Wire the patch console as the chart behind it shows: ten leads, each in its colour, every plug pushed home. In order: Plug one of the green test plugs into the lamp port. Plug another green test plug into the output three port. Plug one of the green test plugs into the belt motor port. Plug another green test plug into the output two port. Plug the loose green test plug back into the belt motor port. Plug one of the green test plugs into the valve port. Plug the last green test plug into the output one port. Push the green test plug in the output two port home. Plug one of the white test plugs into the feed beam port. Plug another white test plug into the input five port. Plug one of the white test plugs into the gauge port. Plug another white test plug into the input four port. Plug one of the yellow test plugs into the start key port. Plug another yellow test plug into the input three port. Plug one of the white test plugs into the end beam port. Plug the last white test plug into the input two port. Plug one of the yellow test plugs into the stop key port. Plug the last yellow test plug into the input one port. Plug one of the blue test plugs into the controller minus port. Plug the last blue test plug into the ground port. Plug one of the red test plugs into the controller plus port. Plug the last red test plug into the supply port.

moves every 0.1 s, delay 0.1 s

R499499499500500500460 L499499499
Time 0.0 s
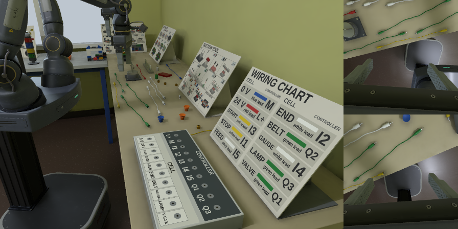C525 R454560504500600500493500400110e393473464 L423537591500600500493500400110e345470591

R499500499500499500460
R500501499499498501460
R500504498498495501460
R501506496496492502460
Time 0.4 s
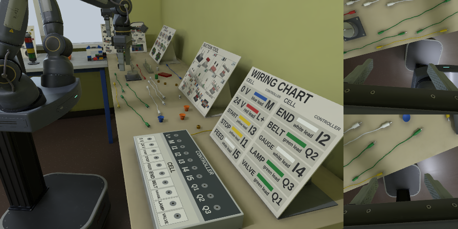C525 R454560504499600499497498400079e394473464 L423537591500600500493500400110e345470591

R502508494495489503460
R503510493494487504466
R504512493494486504500
R504513493494486504500
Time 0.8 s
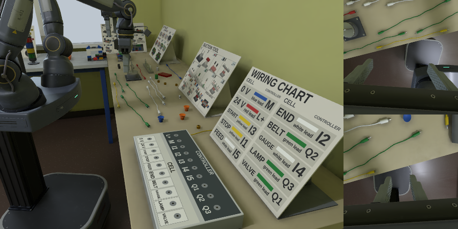C525 R456565502495599490514491401030e399476467 L423537591500600500493500400110e345470591

R504512494494485504500
R503511494493485504500
R503510494494486504500
R503510493494486504500
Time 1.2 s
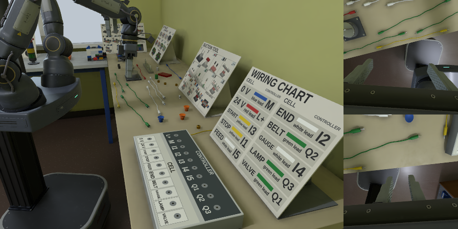C525 R457570500492598480535484408030e404480471 L423537591500600500493500400110e345470591

R504511493494486504500
R504510494493486504500
R505510493493486504500
R505510493494486504500
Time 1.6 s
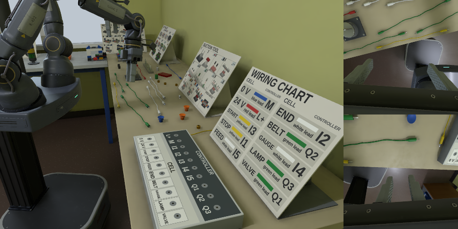C525 R460574497491595469554478419030e408484474 L423537591500600500493500400110e345470591

R505511493494485504500
R504511494494485504500
R503511494494486504500
R504510493494486503500
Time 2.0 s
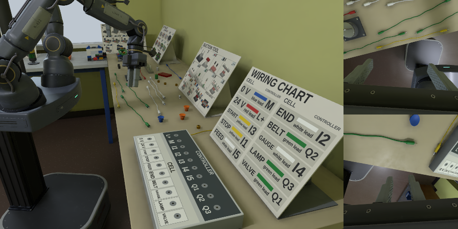C525 R462579495493591459571476434030e411487477 L423537591500600500493500400110e345470591

R505511493493486504500
R505510494493486504500
R505510494494486504500
R506509493494485504500
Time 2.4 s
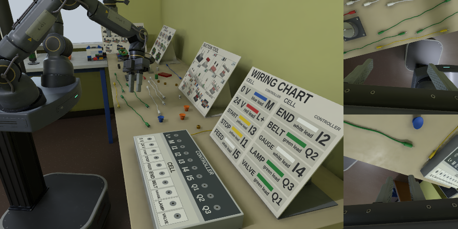C525 R464583493497586450584475452030e414491481 L423537591500600500493500400110e345470591

R506510492494485504500
R506510493494486504500
R505511493493486504500
R505511494493486503500
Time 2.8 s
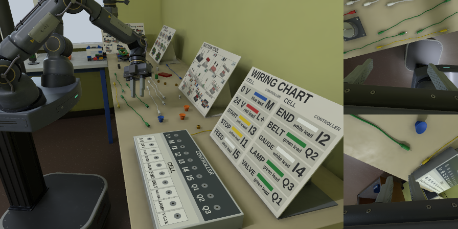C525 R467587490502582443593477471030e415493483 L423537591500600500493500400110e345470591

R505511494494485504500
R506511495494486504500
R507511494494486504500
R507511494494485504500
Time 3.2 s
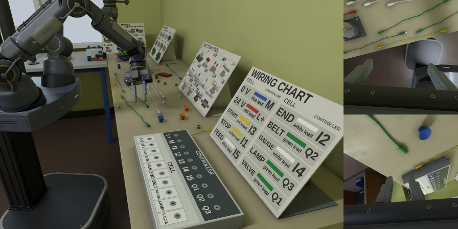C525 R470593488511576436598481495030e418497486 L423537591500600500493500400110e345470591

R506509494494485504500
R505509495494486504500
R506509496494486503500
R506510495494486503500
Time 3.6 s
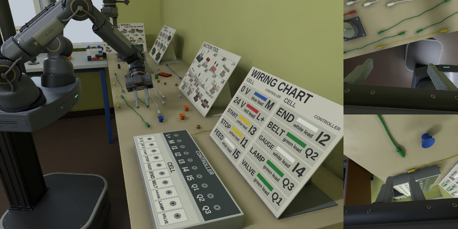C525 R473597486519572433598487514030e419499488 L423537591500600500493500400110e345470591

R506511495494485504500
R506510495494486504500
R505509496494487504500
R504509497494488503500
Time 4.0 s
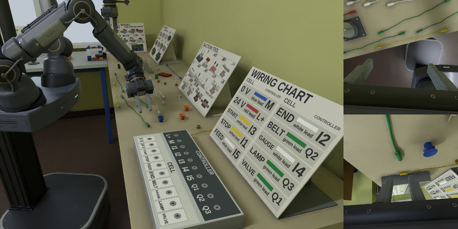C525 R476602484530567432593496537030e420502491 L423537591500600500493500400110e345470591

R504507497496490502500
R502504498498494502500
R501502498499497501500
hold
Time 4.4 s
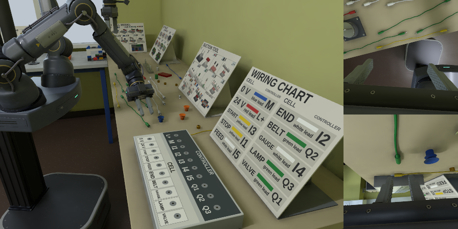C525 R477604484535565432589500546030e420504492 L423537591500600500493500400110e345470591

hold
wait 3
R498499499
hold
hold
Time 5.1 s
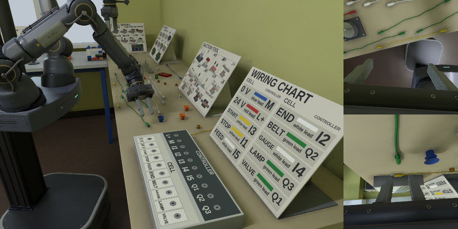C525 R477604483536564432589500546030e420504492 L423537591500600500493500400110e345470591

R499499499
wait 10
R499501498
R499504498
R499508497
R499511498
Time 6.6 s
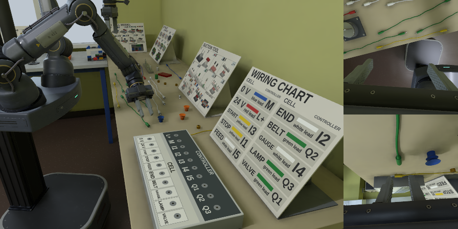C525 R477606483535564432589500546030e421505492 L423537591500600500493500400110e345470591

R498513499500501500500
R498515499
R498514499
R500511498
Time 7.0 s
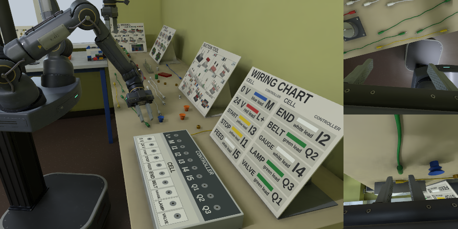C525 R476612483535564432589500546030e422509494 L423537591500600500493500400110e345470591

R500508498
R500505498
R499503499
R499502500
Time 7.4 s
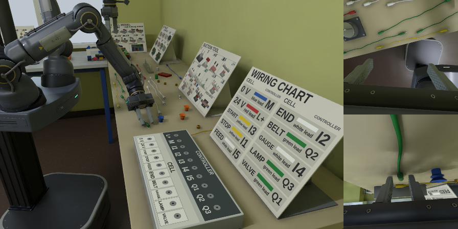C525 R477614482535564432589500546030e423511494 L423537591500600500493500400110e345470591

hold
hold
hold
R499499499500500500470
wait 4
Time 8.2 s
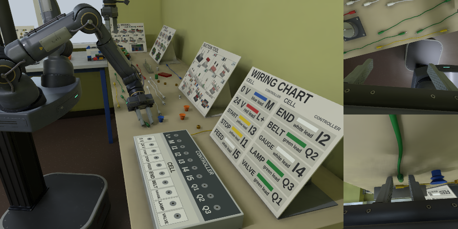C525 R477615483535564432589500546023e423511495 L423537591500600500493500400110e345470591

hold
hold
hold
hold
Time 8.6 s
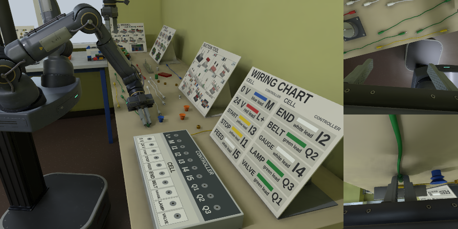C525 R477615483535564432589500546011e423511495 L423537591500600500493500400110e345470591

hold
R499497499 L499499499500500500460
R499494499 L499499499500500500460
R499490500501500500500 L499499499500500500460
R498488501502500501500
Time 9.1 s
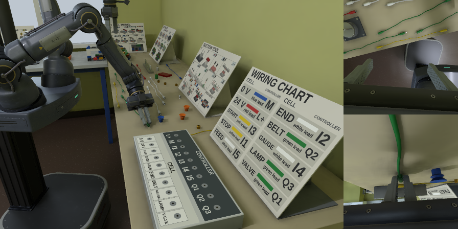C525 R477613482535564432589500546011e423510494 L423537591500600500493500400110e345470591

R499487501504501502500 L498500499500500500460
R499488501507501503500 L498500499500500500460
R498491502511501504500 L499499499500500500460
R497495504514501505500 L499499499500500499466
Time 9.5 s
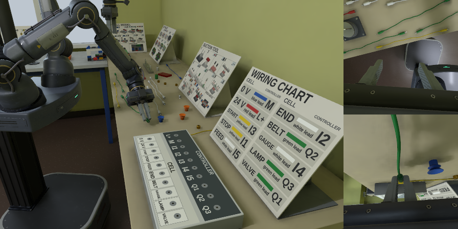C525 R476609483532570437589500545011e422504488 L423538591500600500493500400057e345470591

R497498504515502505500 L499499499
R496499504515502506500
R496498504515502506500
R496497504515501506500
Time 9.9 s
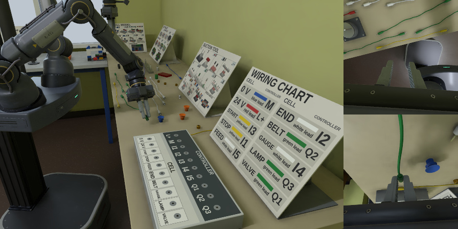C525 R476608485525583450590498543011e422500479 L423538591500600500493500400030e345470591

R496497504515501506500
R496497504515502506500
R497497505515502506500
R497496506515502505500 L499500499501500500500
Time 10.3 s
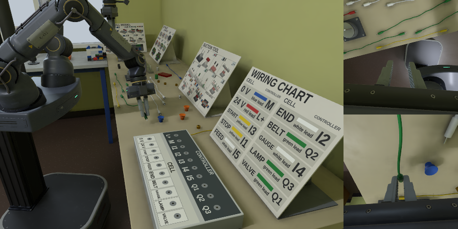C525 R474607487516594471592497540011e422498464 L423537591500600500493500400030e345470591

R496496505515502505500 L499502498501501501500
R496495504516501506500 L499506497502503503500
R496496504515501506500 L500512495503506505500
R497496505515502506500 L500518492504508506500
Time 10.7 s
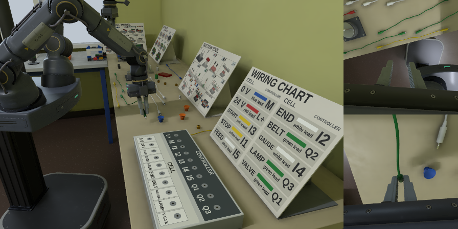C525 R473605489508599489593496537011e422498455 L423539590498600501492501400030e346470591

R497496505515502506500 L501523490505509507500
R497496504515501505500 L502525489506511508500
R497495505515501505500 L502526488506512509500
R497495506515502506500 L502527488506512510500
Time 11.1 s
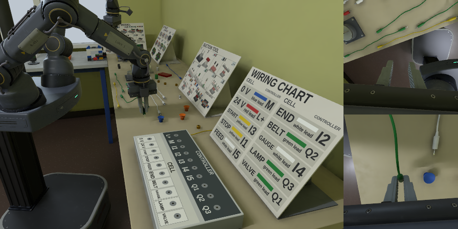C525 R472604492499599513594496534011e422502441 L424549586487599510476507403030e359468592

R497494505515502506500 L502529488506512510500
R497494505515502506500 L502530488506512509500
R497494505515501506500 L503529488506512509500
R497494505515501506500 L504527488506512509500
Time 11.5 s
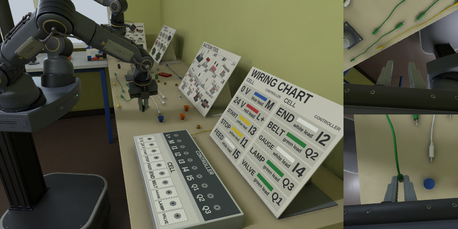C525 R471601494491594533595498531011e422508432 L426561581476595522459510410030e376469591

R497494505515502506500 L504527488507512509500
R497493505515502505500 L503526489507511509500
R496493505514501505500 L502527488506512509500
R497494503512501504500 L503527488506512509500
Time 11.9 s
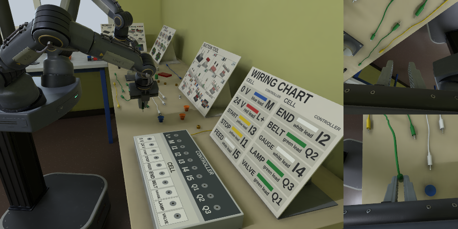C525 R470599496485584553596499529011e422515424 L427573577468588535442511419030e395474586

R498496502508501503500 L504527488506512509500
R498497501505501502500 L504527489506512509500
R499498501503500501500 L504527490506512509500
L504527490506512509500
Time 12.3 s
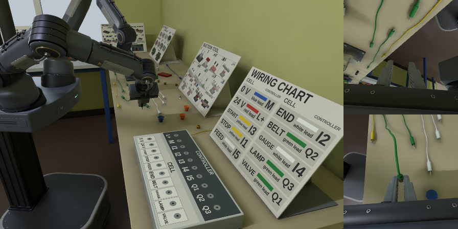C525 R470598497482577561596500528011e422518421 L429583572464581547429510430030e408480580

L505527490506512509500
L504525490506511509500
L504523491505510508500
L505521492504509507500
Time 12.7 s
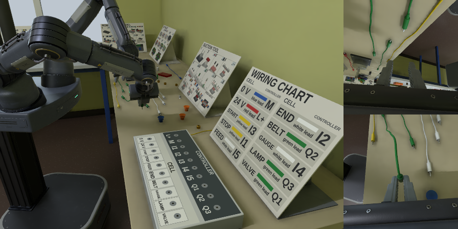C525 R470598497482576562596500528011e422518421 L432595568463570561417504445030e425493567

L503516495503507505500
L501510497502505503500
L500505498
hold
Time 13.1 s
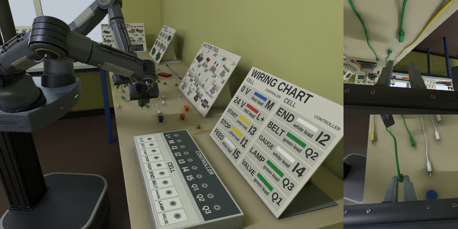C525 R470598497482577562596500528011e422518421 L433602566464565567412500453030e430499563

R499499501 L500500500500500500500
hold
L499499501
hold
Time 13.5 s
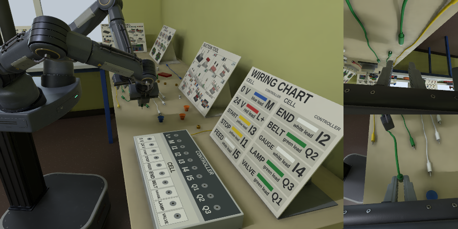C525 R470598497482577562596500528011e422518421 L433602565464564568412500453030e430499562

hold
hold
R499500501 L498499501
hold
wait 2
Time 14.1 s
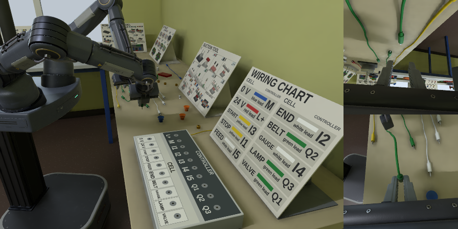C525 R470598497482577562596500528011e422519421 L433602566464564567412500453030e430499563

L500501500500499500494
L500504499
L501509498500499500500
L502513498500499500504
L502516498500498500500
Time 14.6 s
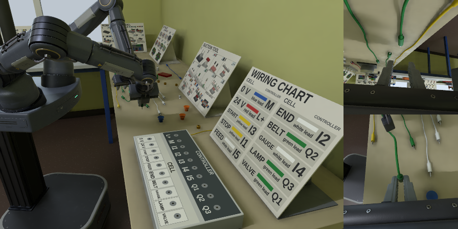C525 R470598497482577562596500528011e422519421 L433603565463564567412500452024e431500562

L502517498
L502516498500498499500
L502514499
L501510500
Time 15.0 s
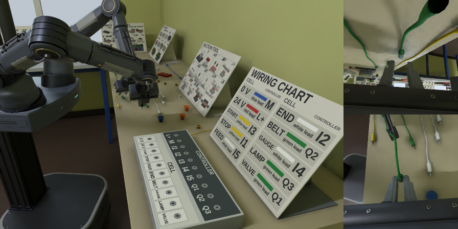C525 R470598497482577562596500528011e422519421 L435611564461564566414500449024e435507560

L500507500500500500500
L500505501
L499503501
hold
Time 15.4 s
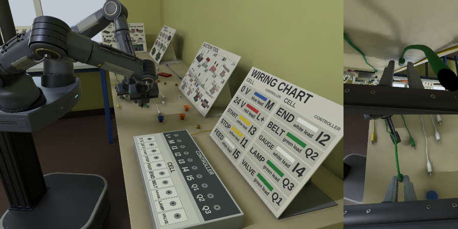C525 R470598497482577562596500528011e422519421 L435614564461564566414500449024e436509559

L499500500
hold
hold
hold
L499499500500500500476
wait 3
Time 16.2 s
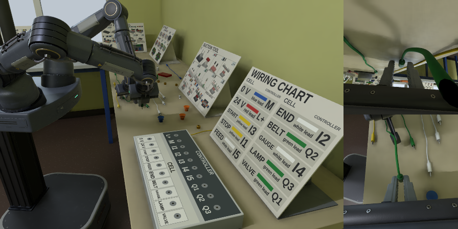C525 R470598497482577562596500528011e422519421 L435614564461564566414500449018e436509559

hold
hold
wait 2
L499497500
L499493499
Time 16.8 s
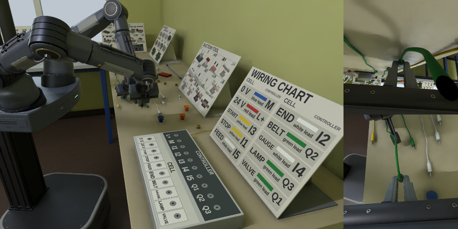C525 R470598497482577562596500528011e422519421 L435614564461564566414500449011e436509559

L500486497
L501482495499500500500
R498498500500502500500 L503480491497501499500
R497497499500504500500 L504480488495501499500e493487507
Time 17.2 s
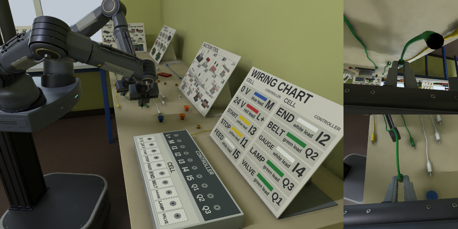C525 R470598497482576562596500527011e422518421 L436608562462566565414500450011e433504560

R496495496500506500500 L507482482492502498500
R496493495500509500500 L511486478489503497500
R496491493500512500500 L514489475487503496500
R496490492500514500500 L515489475486503496500
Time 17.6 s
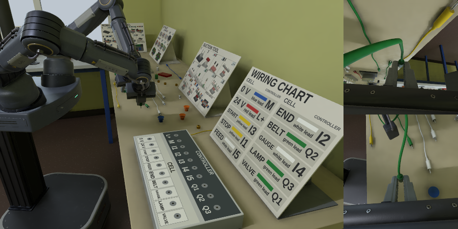C525 R468595495490576564599500515011e417514418 L440602553467576556412496453011e430499563

R496490491500514500500 L515489475485504496500
R497490491500514500500 L515489473485504496500
R496490491500514500500 L515490474485504495500
R495490491500514500500 L515490474485504495500
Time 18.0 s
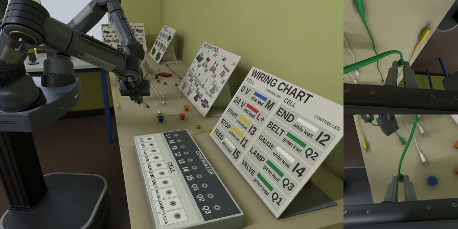C525 R467592492502576564600500497011e412508415 L446598544473586543409493459011e427495566

R494490491500514500500 L515488474485504496500
R495490492500514500500 L515488473485504496500
R495491491500514500500 L515489473485503496500
R495490491500515500500 L514490472484503496500
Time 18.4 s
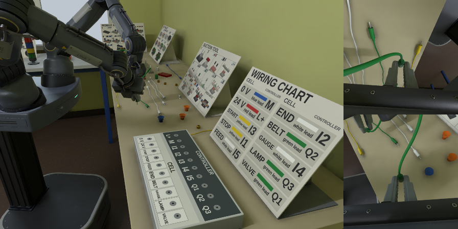C525 R465588487517576562596500474011e403499413 L454593531482596522406490466011e425493570

R495489491500515500500 L514489472485504496500
R494489491500514500500 L514488472485504495500
R494490491500514500500 L514487472485504495500
R494490491500514500500 L514486472485504496500
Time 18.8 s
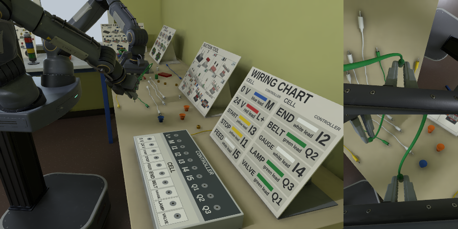C525 R464584483529576557589501454011e395491414 L460588519489599502404490474011e425493573

R495491491499514500500 L514486472485504496500e503507510
R495492490499514500500 L514488473485503496500
R495491490500514500500 L514488475485503496500
R495490490500514500500 L514487474485504496500
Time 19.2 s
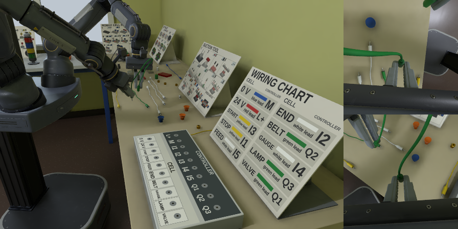C525 R462581480539577551579500439011e389486417 L466584509493598484402490480011e425495576

R495490490500514500500 L514486473485504495500
R495490489500515500500 L513487472484504495500
R495491489500515500500 L513487473485504496500
R495491490499514500500 L513486472485504496500
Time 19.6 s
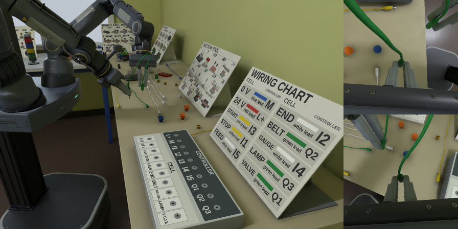C525 R460577475549577542564501423011e382479422 L472578498498593463401493488011e427498578

R495491490499514500500 L513486473485503496500
R494490490500514500500 L512485474485503495500
R493489490500515500500 L511486476486503496500
R493490489500514500500 L510487479488503496500
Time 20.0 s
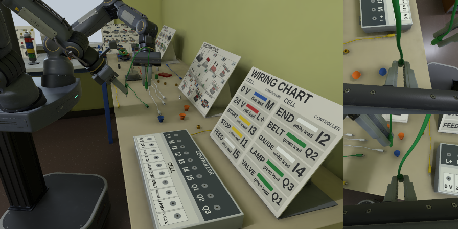C525 R458573470557577529545501411011e374471433 L478572485501582443400498495011e432505580

R494491491499512500500 L507491486491502498500
R495493492500511500500 L506494491494501498500
R497493495500509499500
R498495496500505499500 L500498499
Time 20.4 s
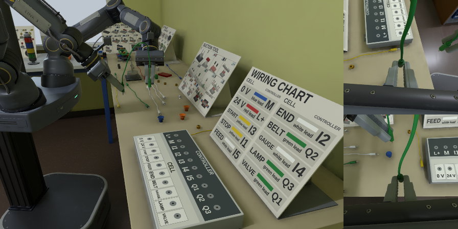C525 R456570467561577521531501405011e369468439 L481570481502577436400500497011e434508580

R499497498499502500500
L499499500
hold
R499499500500500500500
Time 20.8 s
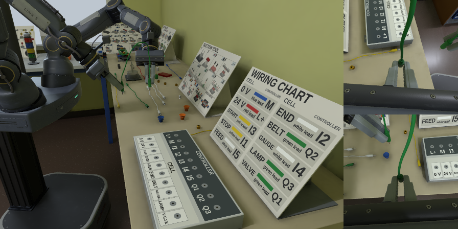C525 R456569466562577518528500404011e368467442 L481569481502577436400500497011e434508580

hold
hold
B501496501
B501490503
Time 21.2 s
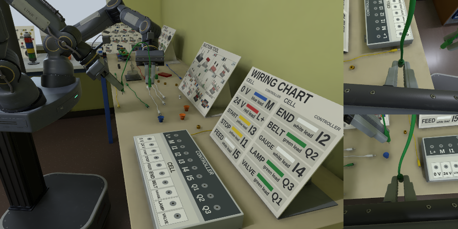C525 R456569466561577518528500404011e368467442 L481569481502577436400500497011e434508580

B502482506
B504475508
B506467510
R499500500 B506460512
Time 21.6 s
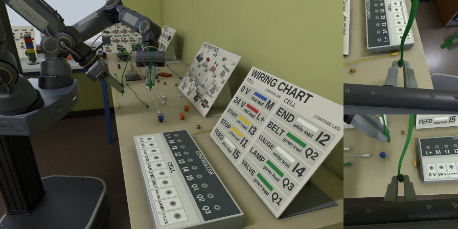C525 R458569460561577519530500405011e369467436 L482569475503577436400500495011e433508575

B507453515
B508449516
B510442518
B510439519
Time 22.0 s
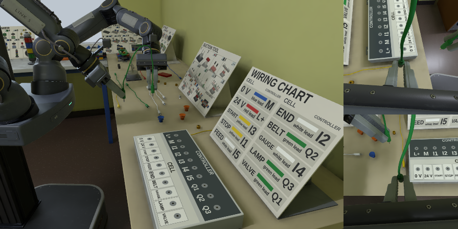C525 R462569445560577522534500406011e374467418 L485569461506577436400500491011e432508559

B510434521
B511431522
B512428523
B512427523
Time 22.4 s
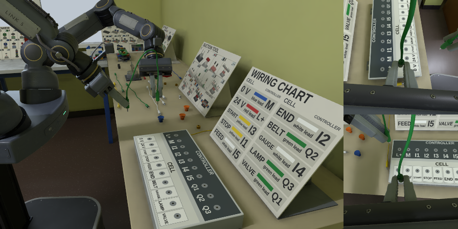C525 R469569425559577525540500408011e383467393 L491569442510577437401500485011e432508538

B512424524
B512426523
B512427523
B512428522
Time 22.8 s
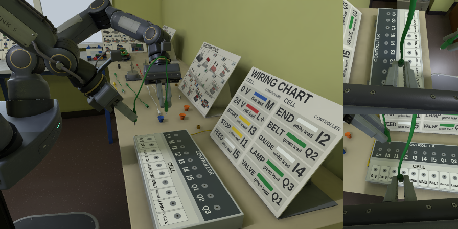C525 R478569402557577529546500411011e394467365 L499569421514577437402500478011e434508513

B512429522
B511432521
B510436520
B509441518
